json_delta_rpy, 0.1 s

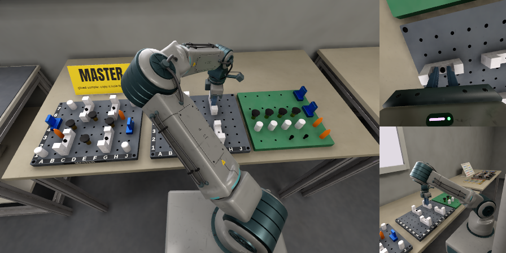R 554 33 58, 0 1 -100, -100 5 0, 19. Base. Head -1 54. Camera -4 149 644, 58 -1 -81, -1 -100 0

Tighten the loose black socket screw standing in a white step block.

{"arm": {"rotation": {"roll": 0.0, "pitch": 0.1, "yaw": 11.4}}}
